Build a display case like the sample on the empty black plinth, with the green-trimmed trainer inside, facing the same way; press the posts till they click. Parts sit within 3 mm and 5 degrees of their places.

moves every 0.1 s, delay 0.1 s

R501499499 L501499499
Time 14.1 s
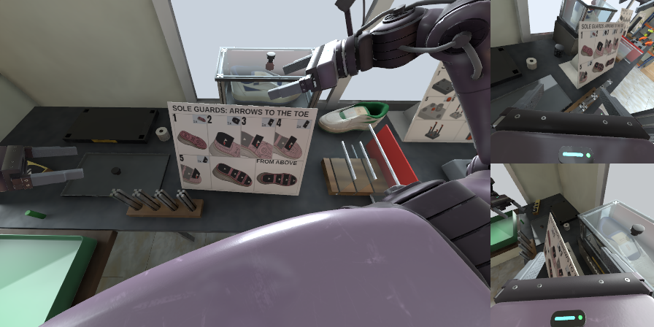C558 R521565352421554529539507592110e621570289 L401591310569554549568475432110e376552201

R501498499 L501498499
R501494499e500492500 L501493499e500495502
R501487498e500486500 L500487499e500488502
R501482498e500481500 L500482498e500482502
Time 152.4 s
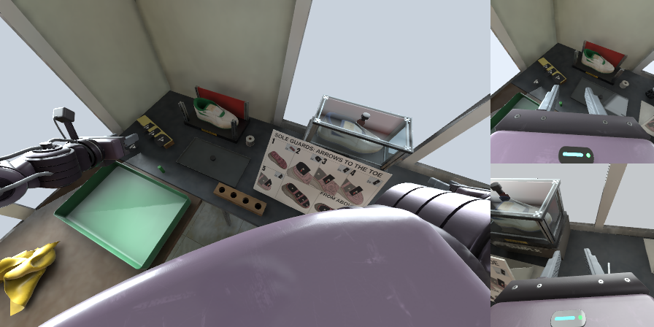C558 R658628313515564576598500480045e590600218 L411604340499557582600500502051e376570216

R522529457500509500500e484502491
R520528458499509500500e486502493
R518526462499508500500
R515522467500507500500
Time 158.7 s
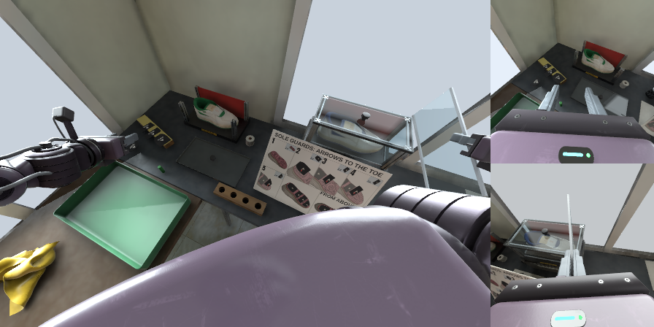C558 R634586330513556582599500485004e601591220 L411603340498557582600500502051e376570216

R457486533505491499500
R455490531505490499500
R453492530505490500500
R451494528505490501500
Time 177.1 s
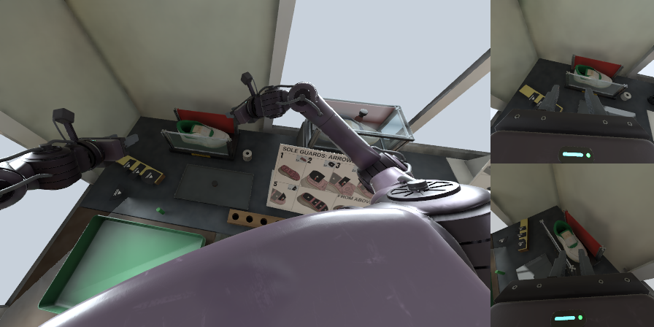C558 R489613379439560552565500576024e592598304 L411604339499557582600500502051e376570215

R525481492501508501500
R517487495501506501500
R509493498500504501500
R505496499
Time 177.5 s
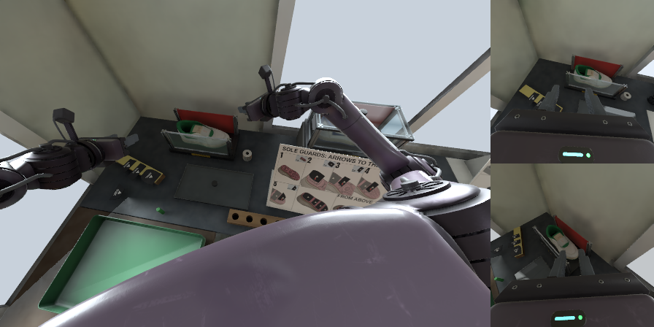C558 R500605376445557561574500567024e600594300 L411604340499557582600500502051e376570215

hold
hold
R501499498
hold
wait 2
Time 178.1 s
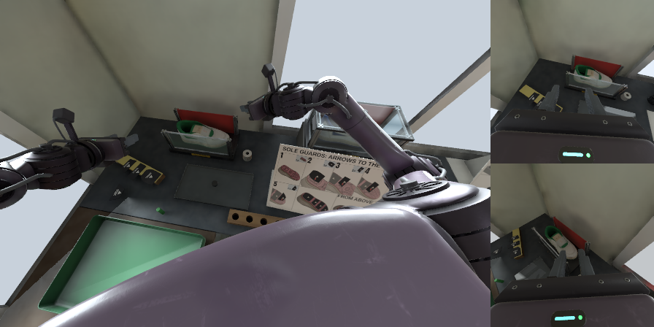C558 R501604376446557561575501566024e601593300 L411604340499557582600500502051e376570215

R500500499
R499500499
hold
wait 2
B499498497
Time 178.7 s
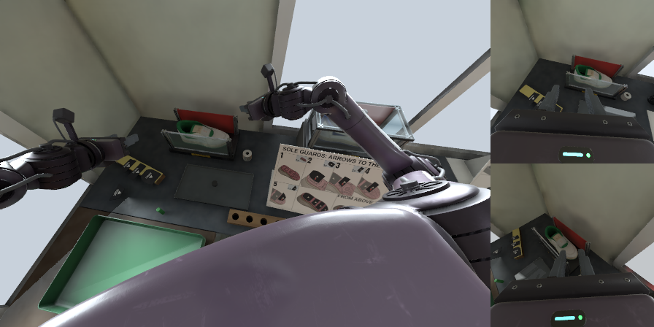C558 R501604376446557561575501566024e601594300 L411604340499557582600500502051e376570215

B496492490
B491483479
B487474467
B482466456
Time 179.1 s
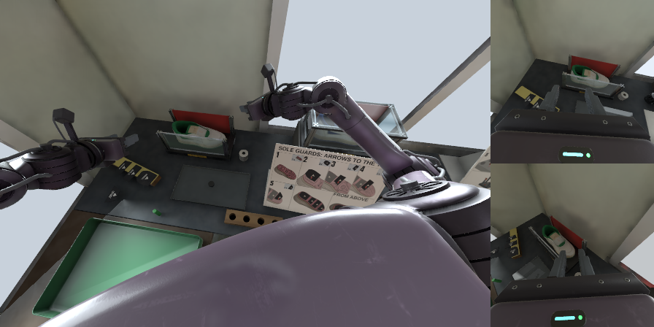C558 R502604375446558561575500566024e604594300 L412604340499557582600499502051e379570215

B478459447
B474454439
B471449433
B469446428
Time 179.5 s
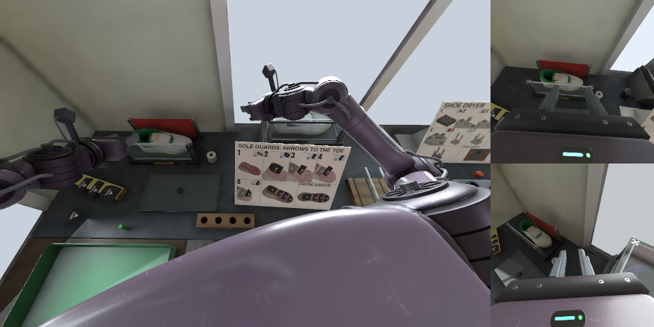C558 R502604375446558561575501566024e602593299 L412604339499557582600500502051e377570214

B467444425
B466442423
B467442422
B468444424
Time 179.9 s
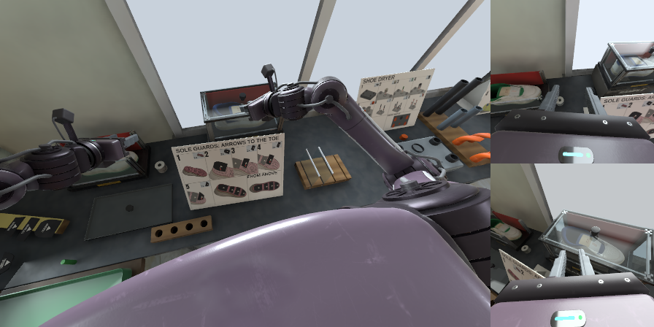C558 R501604375446557561575501566024e602593299 L411604339499557582600500502051e377570214

B469446428
B472450435
B475455441
B478462449
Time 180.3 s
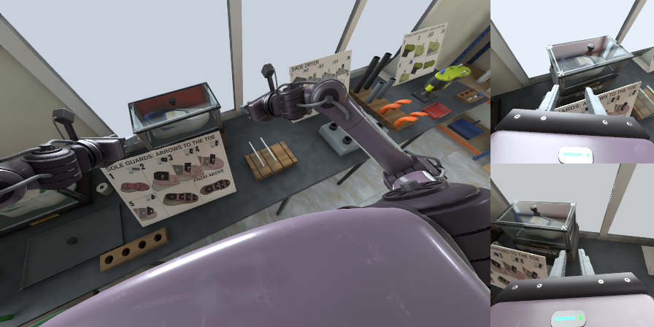C558 R501604375445557561575501566024e600594299 L411604339498557582600500502051e375570214

B483469459
B488477469
B492485480
B497493492
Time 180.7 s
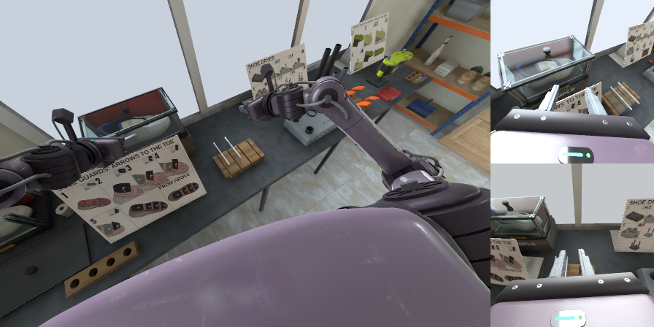C558 R500604376445557561575501566024e599594300 L410604340498557582600501502051e374570215

hold
hold
hold
hold
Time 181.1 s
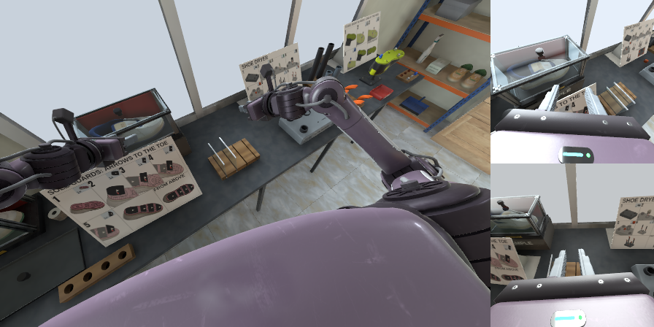C558 R501604376446558561575501566024e601594300 L411604340498557582600500502051e376570215

hold
L512505497499498500500
L522513495499495500500
L531519493498493500500
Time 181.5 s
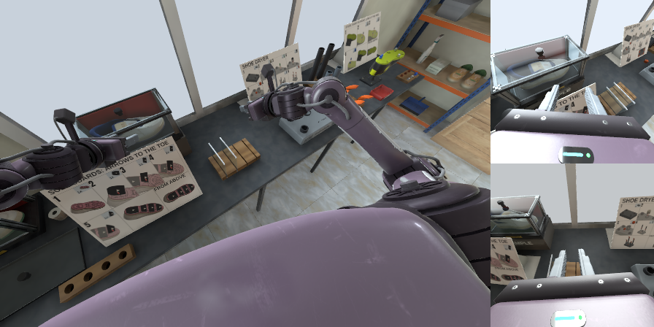C558 R501604376446557561575501566024e601594300 L413605339498558582600500503051e376571216

L537523492497491500500
L541525492498490500500
R501499499 L543526493498490500503
L543526498498489500500
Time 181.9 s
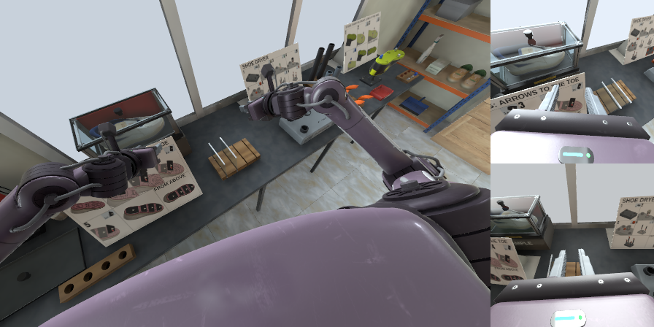C558 R501604376446558561575501566024e601594300 L428615337488560579599500516051e381582225

L541527504498489499496
L539528509498489499500
L538528513498489500492
L536527518499489500500
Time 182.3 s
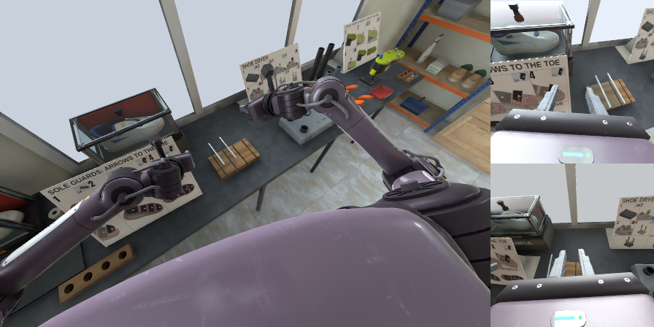C558 R501604376446557561575501566024e601594300 L446627339476563574595500532054e391594242

L534527522500490500500
L531526526500490500500
L528524528500491499500
L525522527500492499500
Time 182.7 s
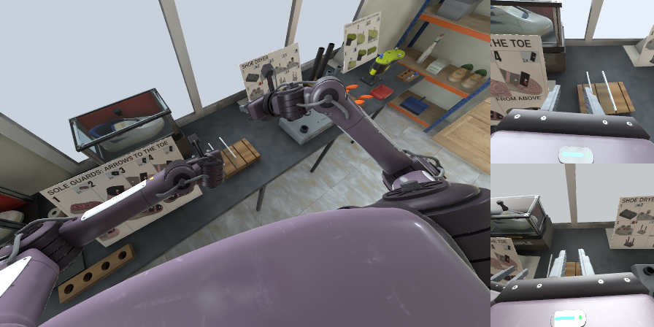C558 R501604375446557561575501566024e601594300 L461639349463564568588501547046e407596262

L520518524500493499500
L514513517500495499500
L509509510500496499500
L504505505
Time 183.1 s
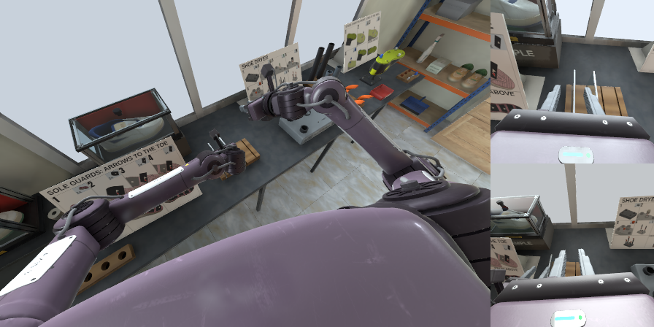C558 R501604375446557561575501566024e600594299 L470648360456564563583500556046e422597272

L502502502
L500500500500500500500
L500500499
hold
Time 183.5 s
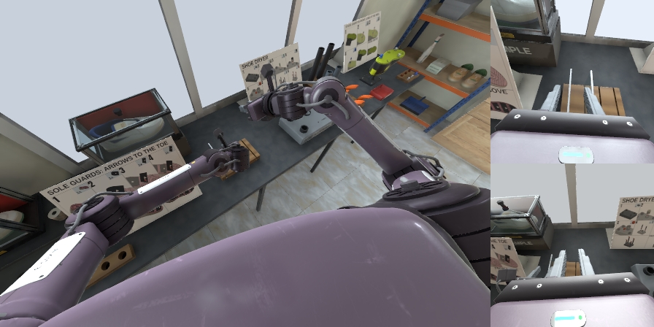C558 R501604375446557561575501566024e600594300 L472649362455564562581500558046e426597274

hold
hold
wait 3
L495507503498500498491
L490515507496500497482
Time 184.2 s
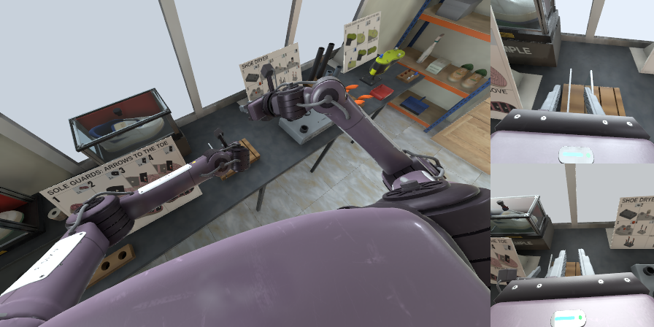C558 R501604375446557561575501566024e600594300 L472649362455564562581500558046e426597274

L489519507496500497500
L491519506496500497475
L495518504
L498517501499500499480
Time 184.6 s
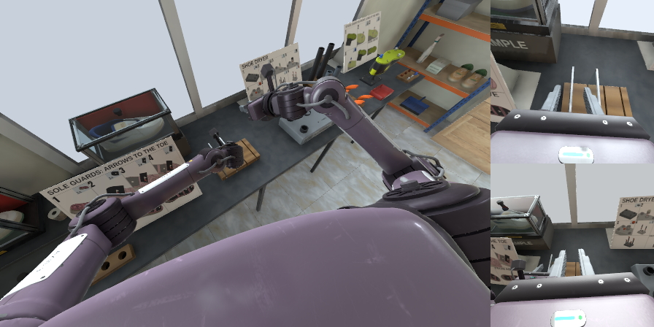C558 R501604375446557561575501566024e600594300 L468657365458570558581501558037e427599273

L499514499
L499511498
L500507498
L499504498
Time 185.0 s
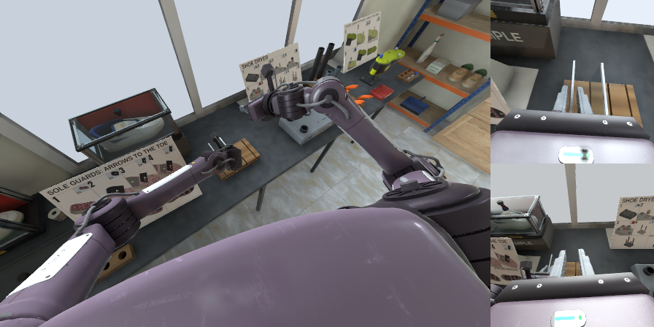C558 R501604375446557561575501566024e600594300 L468664366458571557581501558017e429599274

hold
L499500499500500500503
L500499499500500500483
hold
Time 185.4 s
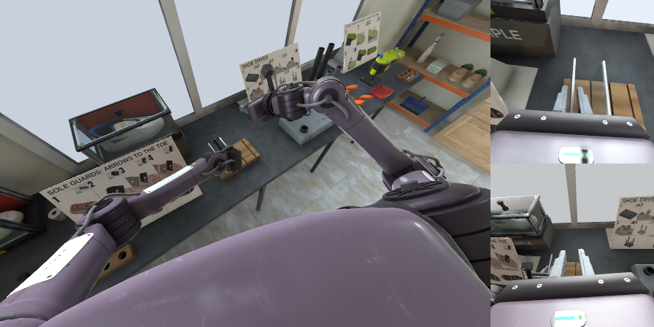C558 R501604375446557561575501566024e600594300 L467666366458571557581501558017e429599274

hold
hold
hold
hold
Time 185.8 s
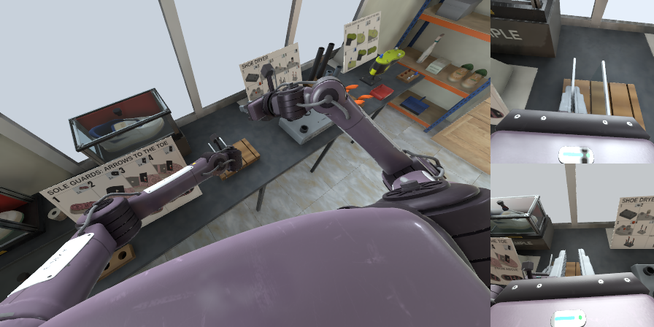C558 R501604375446557561575501566024e600594300 L468665366458571557581501558004e429599274

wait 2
L499487498
L499474498
L497467499
L493465499501500500500
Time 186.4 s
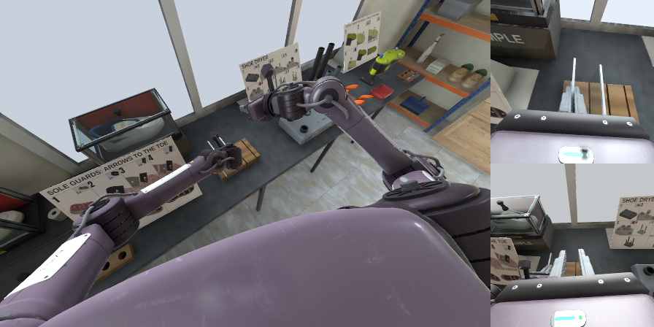C558 R501604375446557561575501566024e600594299 L468660366459571557581500558003e428599273

L487459499501501500500
L481454499
L478452499
L478452500501501501500
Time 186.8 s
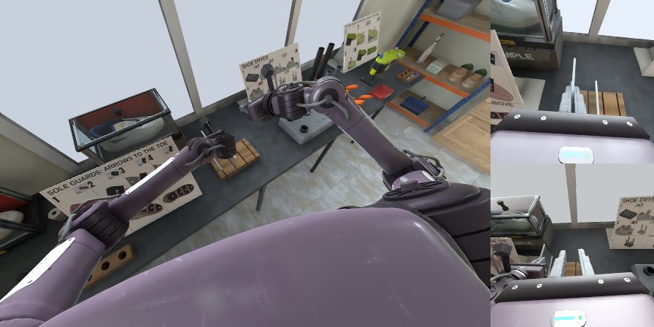C558 R501604375446557561575501566024e600594300 L463643366459571558582500557003e422599270

L478451500
L478451500501501501500
L478451499
L478451499501501501500
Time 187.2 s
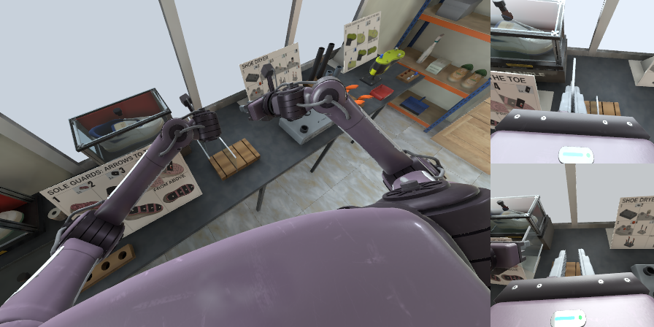C558 R501604375446557561575501566024e601594300 L453621367460570559583500556003e421602267

L478451499
L477451499501501500500
L475454498501501500500
L470459495502501501500
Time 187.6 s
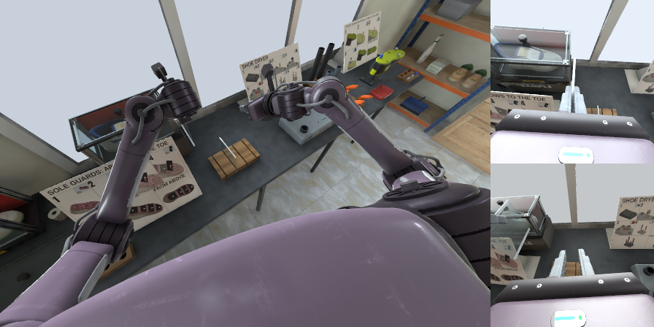C558 R501604375446557561575501566024e601594300 L443600367461569561584500554003e426604268

L461473492502502501500e494502495
L452488488502502501500e488507487
L448496484502502502500
L450499481502503502500
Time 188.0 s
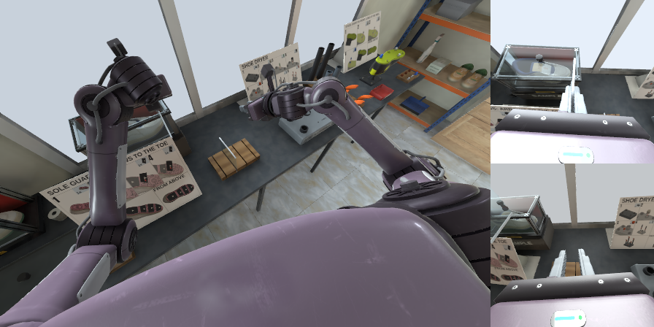C558 R501604375446557561575501566024e600594299 L427589364462567563585500552003e426606265

L456499481502503501500
L463499482502502501500
L473499486501501501500
L482500490
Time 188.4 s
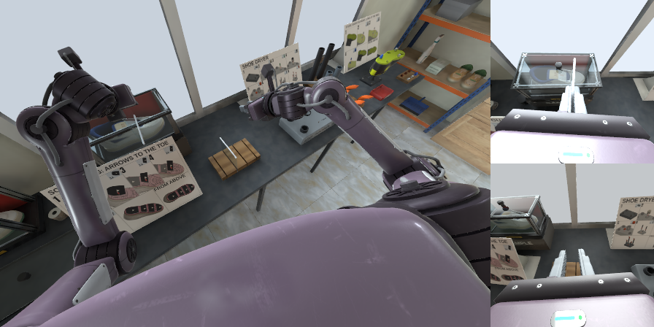C558 R501604375446557561575501566024e601594300 L408588356463565567588500548003e427611258

L490500494500500500500
L494499497
hold
L499498498501500500500
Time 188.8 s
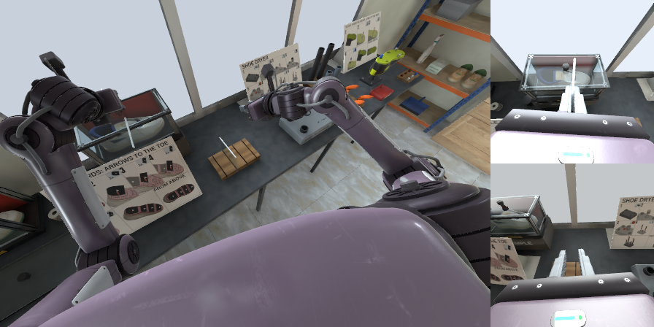C558 R501604375446557561575501566024e601594300 L402589354463565567588500548003e428612257

L500499497
hold
B500501500
B501505502
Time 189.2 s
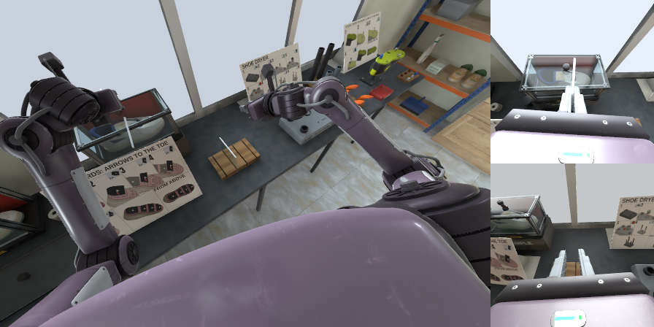C558 R501604375446557561575501566024e601594300 L402589354463564567588500548003e428613256

B503513505
B505523509
B506532512
B508541516
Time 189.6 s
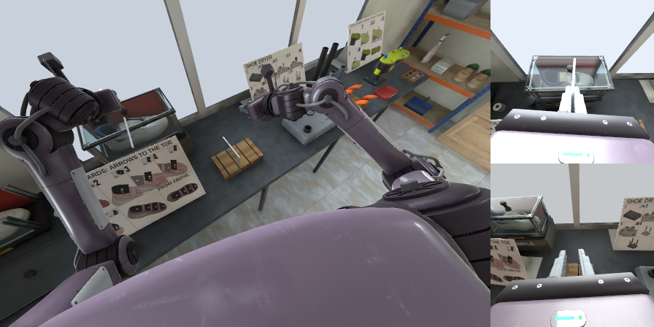C558 R500604375445557561575501566024e598594300 L401588354463564567588501548003e425613256

B509548519
B510554521
B511558522
B511562524
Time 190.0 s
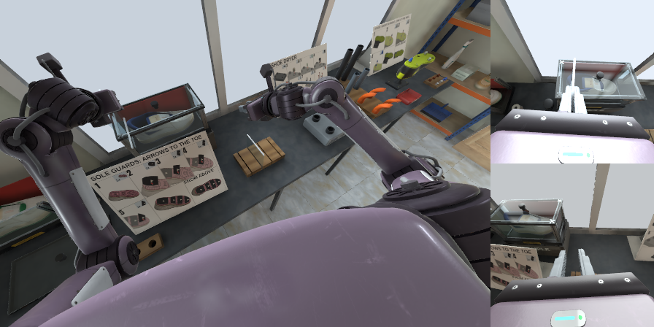C558 R500604375446557561575501566024e600594300 L401589354463564567588500548003e427613256

B511564525
B512564525
B512564525
B511562524
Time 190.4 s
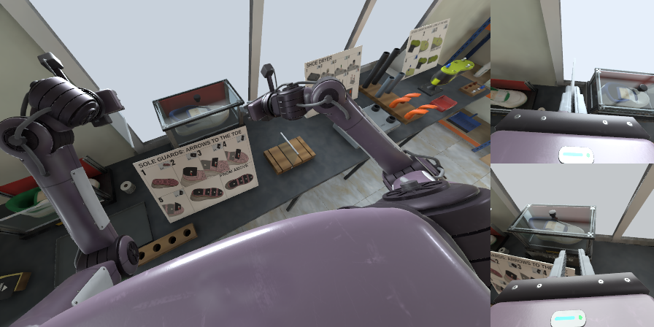C558 R501604375446557561575501566024e601594300 L402589354463564567588500548003e428613256

B511558522
B510553520
L503498499 B509547518
B507539516
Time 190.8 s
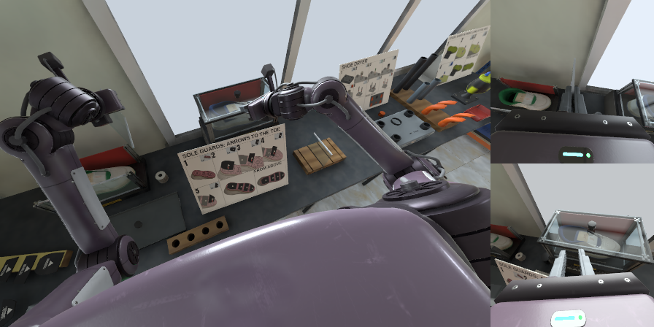C558 R501604375446558561575500566024e602594300 L402589354464564567588500548003e429613257

B506531512
B504523509
B503513505
hold
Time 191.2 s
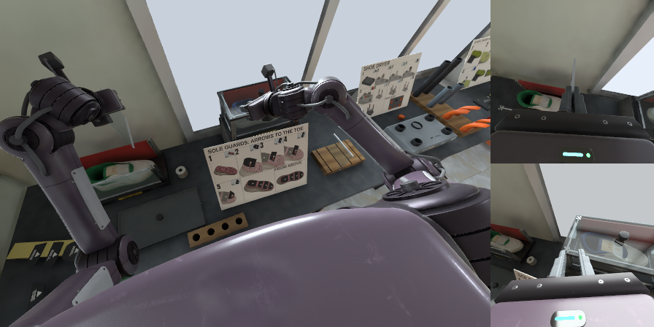C558 R502604375446558561575500566024e603594300 L403589354464564568588500548003e429613257

hold
hold
hold
hold
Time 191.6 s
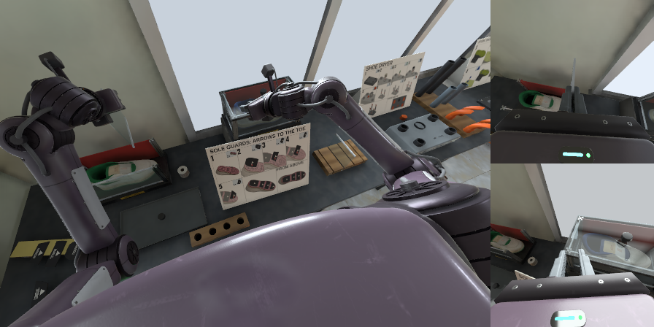C558 R501604375446557561575501566024e600594299 L402588354463564567588500548003e427613256

hold
hold
hold
hold
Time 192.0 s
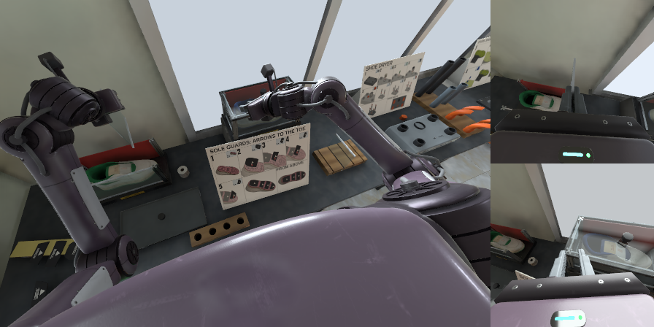C558 R501604375446557561575501566024e601594300 L402589354463564567588500548003e428613257

L490504497500501500500
L478511496
L467517496499502499500
L459520495498503499500
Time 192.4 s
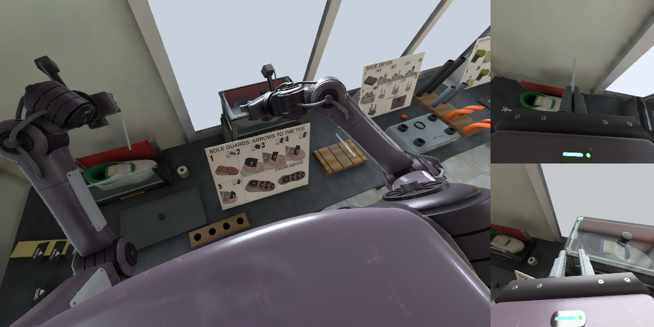C558 R501604375446557561575501566024e600594300 L397591353464564568588500547003e425613255

L456521494499503499500
L456521493499502499500
L456521491499502499500
L457521490498502500500e480496489
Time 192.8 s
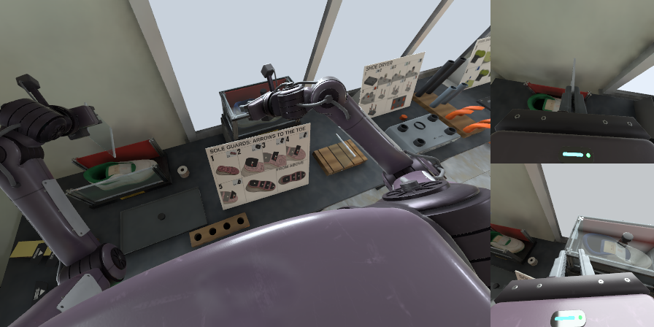C558 R501604375446557561575501566024e601594300 L379601352468567567590500543003e421613251

L457521489498502500500e481495490
L457520488499503499500e480493490
L457520487499503499500e479492490
L458520486499502500500e480491490
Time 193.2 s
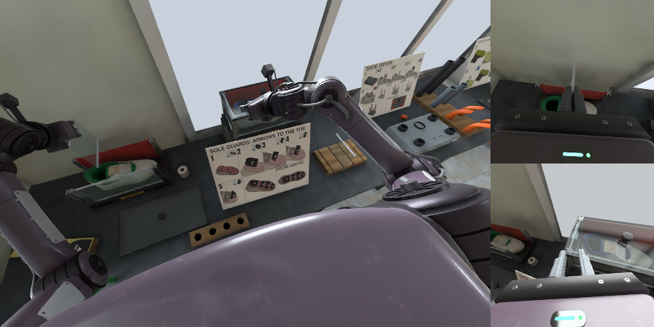C558 R501604375446557561575501566024e601594300 L360611348471569567592500540003e413611246

L463518486499502500500e483491492
L469515487499502500500e485491495
L478510491499501500500
L486507494
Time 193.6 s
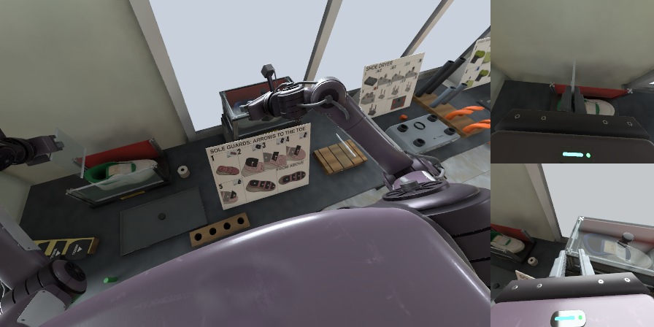C558 R501604375446557561575501566024e601594300 L344619342474570567593500536003e406607242

L493503496
L497501497
hold
hold
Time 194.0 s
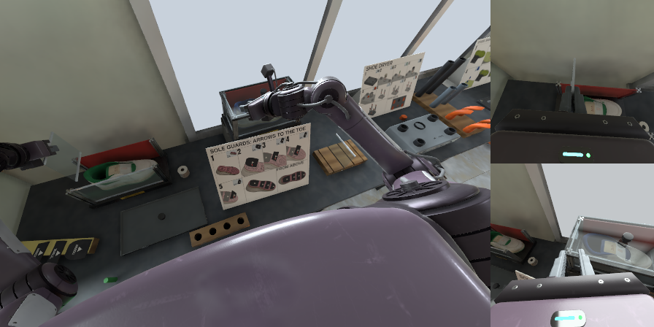C558 R501604375446557561575501566024e601594300 L339622341474570566593500536003e403606241

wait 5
L501499498500501500500
L500499497
L493499493502500501500
L486500489503500501500
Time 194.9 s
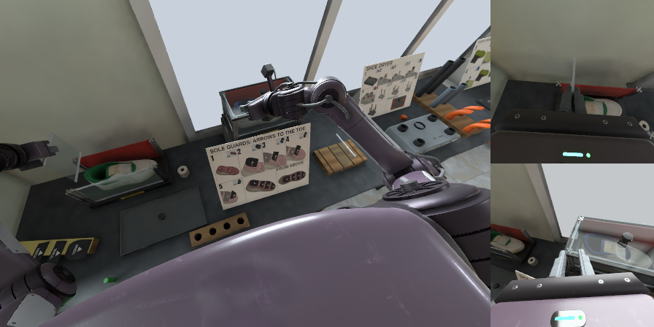C558 R501604375446557561575501566024e601594300 L339622340475570566594500535003e403606241

L483501486504500501500
L482501485505500502500e498501492
L487504488
L493506493502500501500
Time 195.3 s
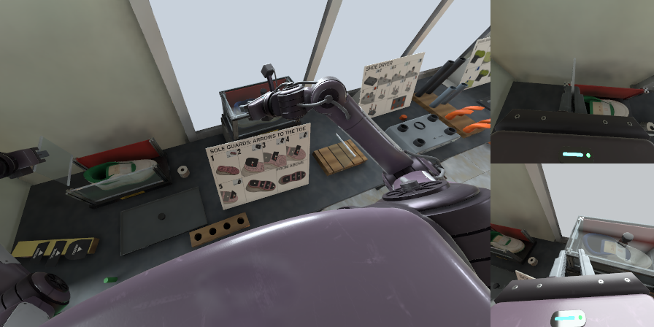C558 R501604375446557561575501566024e601594300 L331623335473566570593500535003e402606237

L498504497
L501502499
hold
hold
